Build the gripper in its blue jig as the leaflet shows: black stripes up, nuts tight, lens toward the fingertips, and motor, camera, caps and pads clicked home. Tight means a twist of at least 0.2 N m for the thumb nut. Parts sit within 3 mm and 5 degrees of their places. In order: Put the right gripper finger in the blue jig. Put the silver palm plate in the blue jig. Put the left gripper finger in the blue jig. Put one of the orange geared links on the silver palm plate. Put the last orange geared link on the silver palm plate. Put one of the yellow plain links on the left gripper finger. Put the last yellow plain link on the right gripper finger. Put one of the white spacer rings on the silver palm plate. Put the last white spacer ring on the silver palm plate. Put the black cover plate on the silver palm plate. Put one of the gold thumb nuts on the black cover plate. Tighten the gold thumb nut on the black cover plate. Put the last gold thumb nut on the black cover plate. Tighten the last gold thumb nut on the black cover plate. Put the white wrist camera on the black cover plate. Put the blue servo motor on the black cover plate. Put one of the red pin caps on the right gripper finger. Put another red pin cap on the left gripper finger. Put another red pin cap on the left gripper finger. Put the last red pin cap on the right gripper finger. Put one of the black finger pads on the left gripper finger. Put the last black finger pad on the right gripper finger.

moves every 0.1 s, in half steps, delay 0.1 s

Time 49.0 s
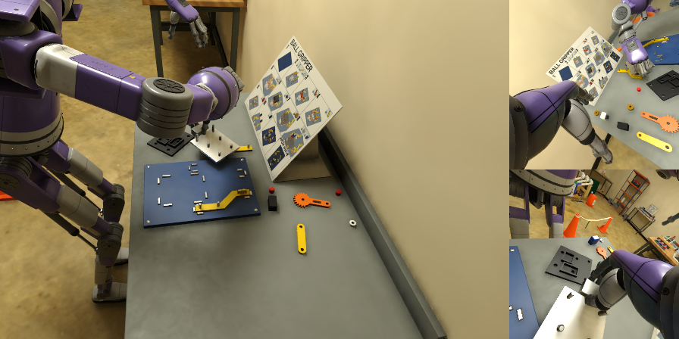C545 R471669458501600498424503565024t515528624i524567626m506567625r490543556e466598383 L454632529500600500408501539096t515512623i521394624m504394625r487393622e367585577

R457496399496452499500e480488443
R458498402496452499500e478486447
R458500404496452499500t505533486i497483494m499488496e478486451
R458498404496452499500e473486450
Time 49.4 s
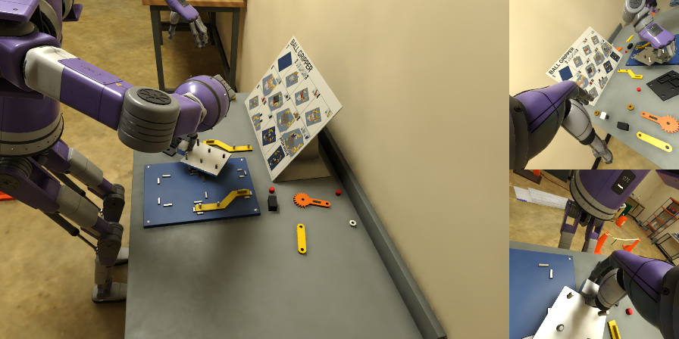C545 R461669434504600497405504530024t515528624i524567626m506567625r490543556e460595368 L454631529500600500408501539096t515512623i521394624m504394625r487393622e367585577

R456498405496454499500e470486448
R458498412496458499500e469488450
R463502419496460499500e470492455
R471504432498466499500e473492465
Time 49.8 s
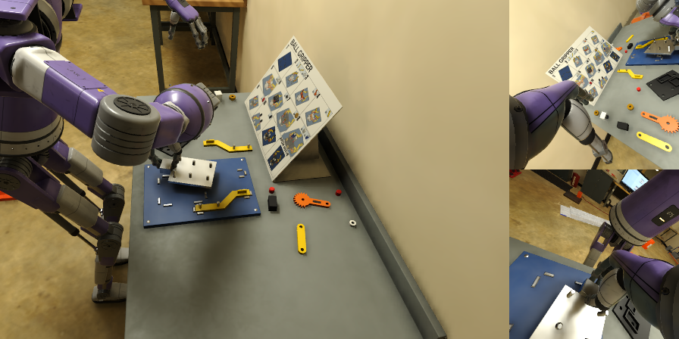C545 R453669415505600497400505498024t516528624i523567625m506567625r490543556e453593357 L454632529500600500408500539096t515512623i521394624m504394625r487393622e367584577

R476510446498472499500
R480514458498480499500
R486514471498488499500
R492512483498492499500
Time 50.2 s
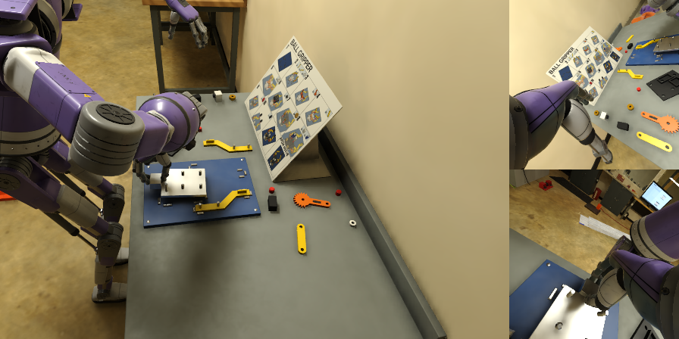C545 R449672406505600497402505483024t516528624i523567625m506567625r490543556e450593353 L454632529500600500408500539096t515512623i521394624m504394625r487393622e367584577

R496510492
R498508499
R498504499499500497500
Rt503533486
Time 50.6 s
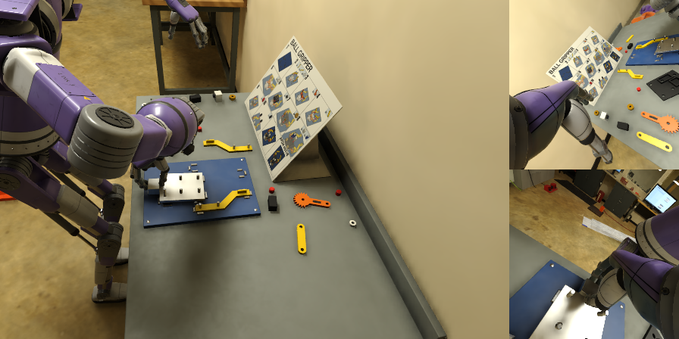C545 R448674404506600497402505480024t516528624i523567625m506567625r490543556e449594352 L454632529500600500408500539096t515512623i521394624m504394625r487393622e367584577

hold
R502498501501500498500
hold
hold
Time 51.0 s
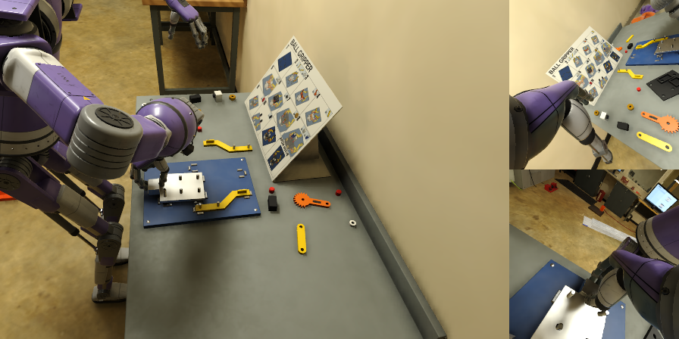C545 R448674404506600497402505480024t515528624i523567625m506567625r490543556e449594352 L454632529500600500408500539096t515512623i521394624m504394625r487393622e367584577

hold
R499500502502498497500
R498504503503496495500
R499506502
R500504500501498498500
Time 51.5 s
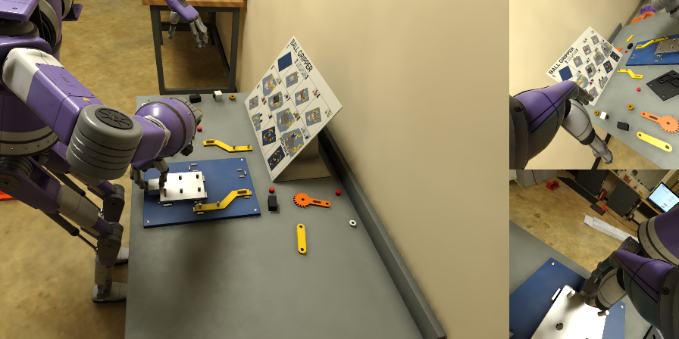C545 R448675404508600499403507478024t515528624i523567625m506567625r490543556e448594352 L454632529500600500408500539096t515512623i521394624m504394625r487393622e367584577

R501504498
R501504498
R500504500
R500504500
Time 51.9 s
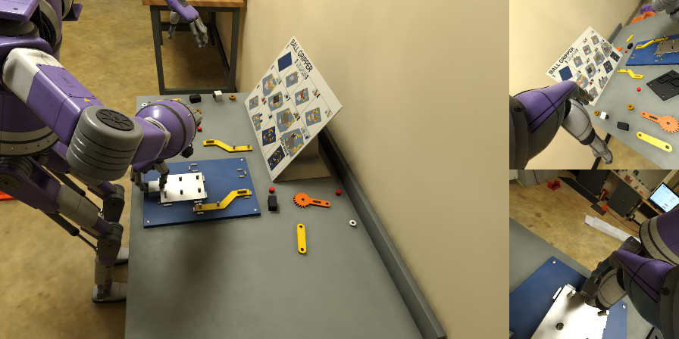C545 R448677404508600499403507478024t515528624i523567625m506567625r490543556e449595352 L454632529500600500408500539096t515512623i521394624m504394625r487393622e367584577

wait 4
Rt502532487m500488496
hold
hold
R500500500500500500500t501517495i499491498m500494498
Rt501500500i500499500m499500500
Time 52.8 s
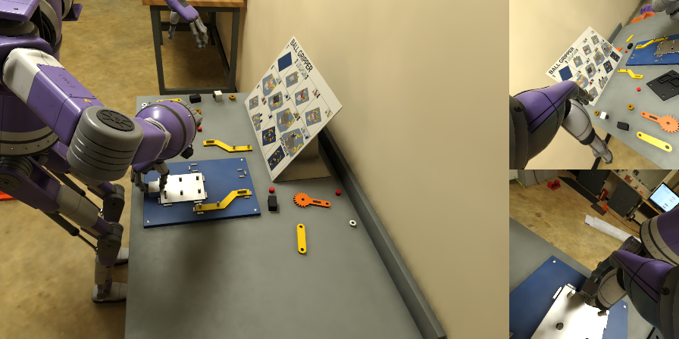C545 R448677404507600499403507478024t515528624i523567625m506567625r490543556e449595352 L454632529500600500408500539096t515512623i521394624m504394625r487393622e367584577

Rt500499500i500501500m500501500
R500498500t500499500i500502500m500502500
Rt500499500i500502500m500502500
Rt500498500i500503500m500503500
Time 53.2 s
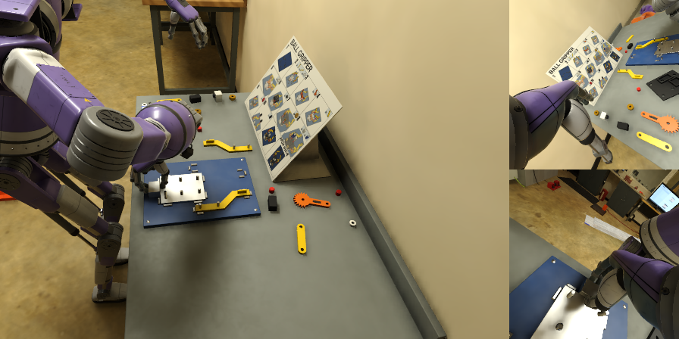C545 R448677404507600499403507478029t515525625i523569626m506569625r490543556e449595352 L454632529500600500408500539096t515512623i521394624m504394625r487393622e367584577

Rt500490499i500507500m500508500r500498504
Rt500488499i500510499m500511500r500497506
Rt500491500i500507500m500507500r500497507
Rr500499506
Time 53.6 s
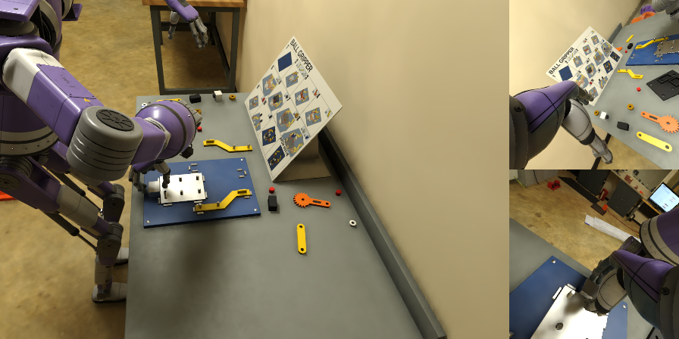C545 R448677404508600499403507478048t515516624i523578625m506579625r490541560e448595352 L454632529500600500408500539096t515512623i521394624m504394625r487393622e367584577

Rr500500504
Li499500500m500507500r500502500
Rt500501500m501500500r500500501 Li497500500m500533494r500520501
Rr500500501 Li495500500m501555473r501551487
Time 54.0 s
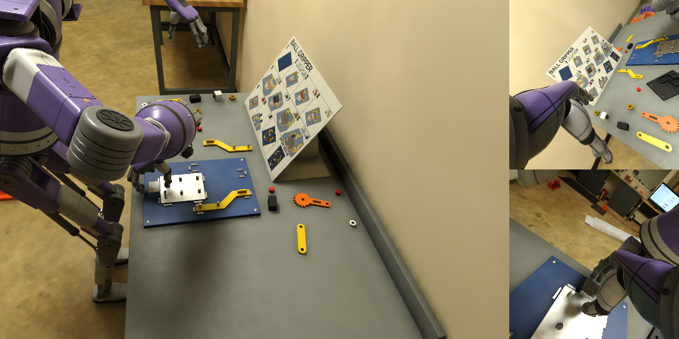C545 R448677404508600499403507478051t515513625i523579626m506580625r490540565e448595352 L454632529500600500408500539096t515512623i521394624m504395625r487394622e367584577

Li495500500m502551457r502562458
Lm502528461r502542447
Lm501509478r502516462
Lm500503492
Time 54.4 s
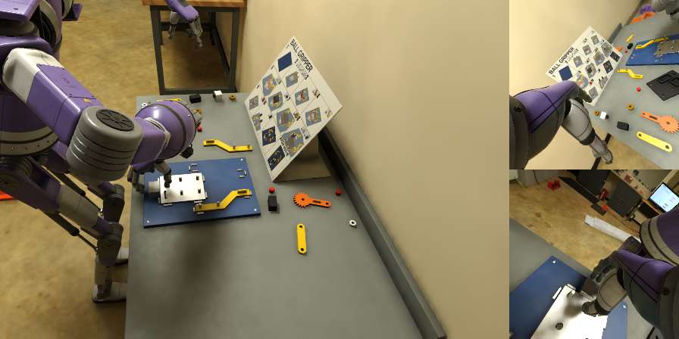C545 R448677404508600499403507478051t515514625i523579626m507580625r490540566e448595352 L454632529500600500408500539072t515512623i515395624m506456582r489460576e367584577

Lm500500494r500500494
hold
hold
hold
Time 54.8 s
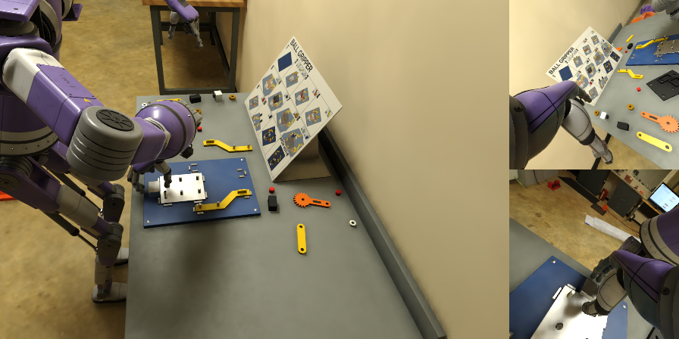C545 R448677404508600499403507478051t515514625i523579626m507580625r490540566e448595352 L454632529500600500408500539072t515512623i515395624m506456575r490460567e367584577

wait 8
R501484498500504500500 L513498492500494500500t500497501i500508502
R503466495500512500500 L528498480500486500500t500492502i500514502
R511464481500532500500 L547512466500476500500t500489501i500516497
R518468466501554503500 L565528454500466500500t500488501i500512494
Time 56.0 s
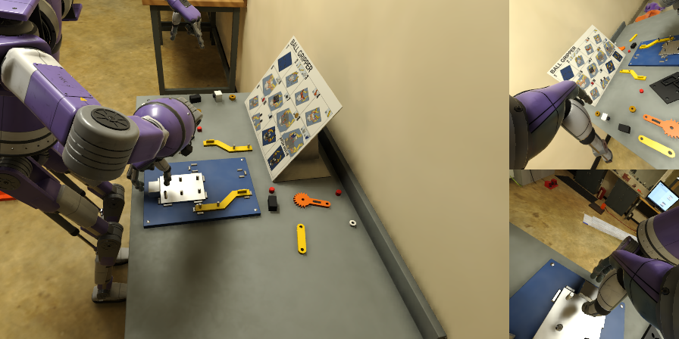C545 R448673404508600499402507482051t515514625i523579626m507580625r490540566e447594350 L456631528500600500406500535065t515509624i515402625m506456574r490460566e371584577

R522472457501568503500 L571542444500460500500t500491498i500510487
R524474454502574501500 L572548435501456498500t500491493i501511486
R524474454502578501500 L567550429501454498500t500489486i501510489
R523472455502578501500 L560552425501454498500t500489484i501510495e627526441
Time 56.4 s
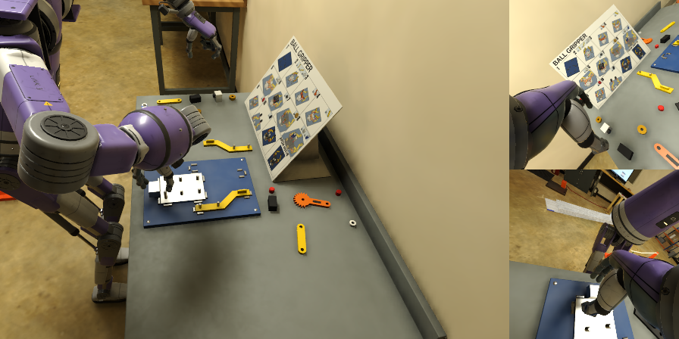C545 R454666394505600496407506537051t515514625i523579626m507580625r490540566e430590337 L473641514500600500400500502039t516493621i516422611m506456574r490460566e403589571

R523474455502578501500 L555556419501454498500t501490488i501507499
R526476455502578501500 L552558412501452498500t501489494
R524484458502570501500 L544556409501454498500t500499500i501503499
R520494463503560499500 L537558406501454498500t500494499i501508497m500500498r500500498e590546385
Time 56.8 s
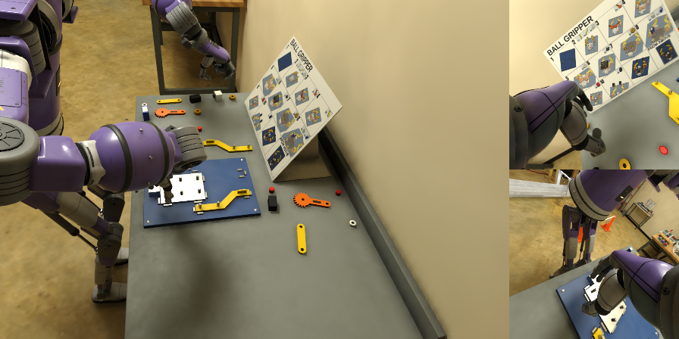C545 R459660384501600496444504583051t515514625i523579626m507580625r490540566e416588330 L486653496500600500406500467021t516479607i517430608m506456574r490460566e429598551

R514504476503540499500 L530556409500454500500t500498500i500501500m501500500r501500500e574544379
R509512487500524500500 L527554410500454500500t501497499i500498501m500500501e559546376
R503510495 L523558405500454500500t501498500r500500501e546550367
R501502498500502500500 L516554405501456498500i500498500e529546368
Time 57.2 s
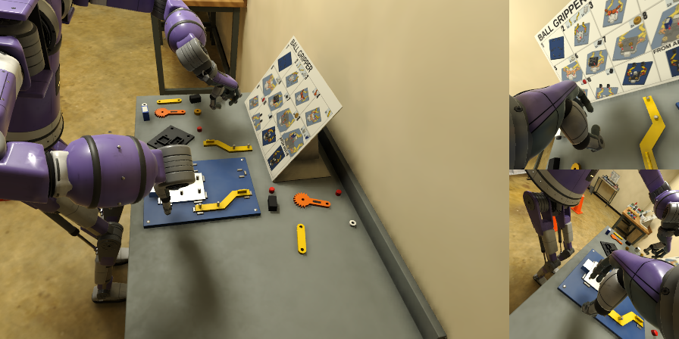C545 R462661379500600496469503595051t515514625i523579626m507580625r490540566e411587329 L493666476500600500423500436017t517477607i517432608m506456574r491460566e442608524

L507548415501464498500e514538379
L499542430501470498500e502530400
L499532458501482498500
L499528480500492500500
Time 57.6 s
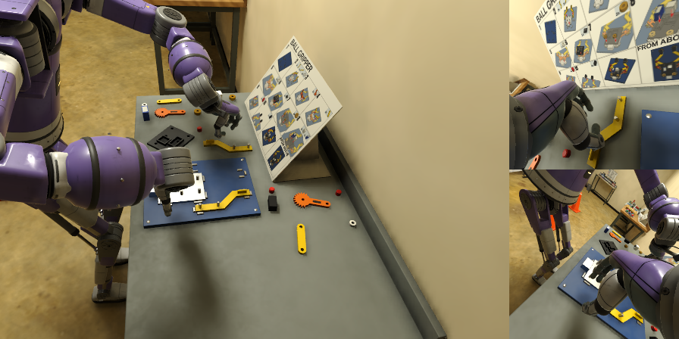C545 R462661379500600496470503595051t515514625i523579626m507580625r490540566e411587329 L494676459500600500442500418016t517475607i517431607m506456574r490460566e444614502

L501516496
hold
hold
hold
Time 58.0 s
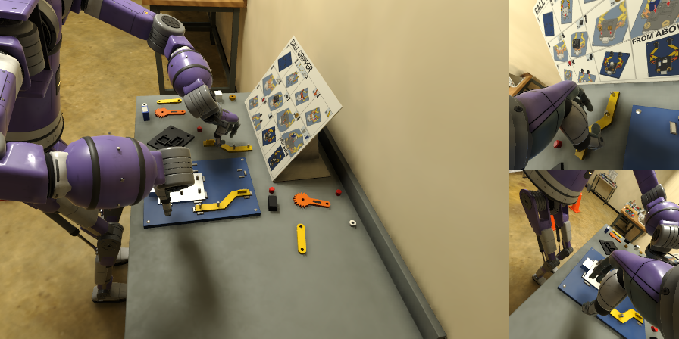C545 R462661379500600496469503595051t515514625i523579626m507580625r490540566e411587329 L494678457500600500444500417016t517475607i517431607m506456574r490460566e444616501

hold
L500514500
L499530497
L498534496
L499530497
